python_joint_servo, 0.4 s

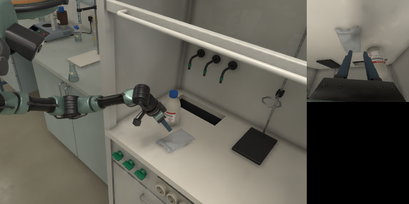R joints -46 58 55 83 -24 -91 -39, 649 179 984, 47 30 -83, -47 88 5, 35. Torso joints 604. Camera 511 -637 1676, 7 82 -57, 100 -5 6
arm.servo_j([-0.799, 1.007, 0.962, 1.453, -0.426, -1.596, -0.681])
arm.gripper.move(0.035)
torso.move(0.604)

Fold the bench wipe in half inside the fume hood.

arm.servo_j([-0.717, 0.991, 0.969, 1.267, -0.300, -1.488, -0.817])
